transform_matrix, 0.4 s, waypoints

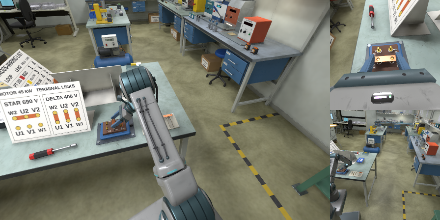R 661 59 78, 22 78 -59, 96 -27 0, 59. Base. Camera -5 108 722, 63 -38 -68, -51 -86 0
matrix: 0.159 0.963 0.217 0.661 0.571 -0.269 0.776 0.059 0.806 0.000 -0.592 0.078; gripper: 0.059
base: 0.000 0.000 0.000

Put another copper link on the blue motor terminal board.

matrix: 0.159 0.963 0.218 0.661 0.571 -0.270 0.776 0.059 0.806 0.001 -0.593 0.065; gripper: 0.049
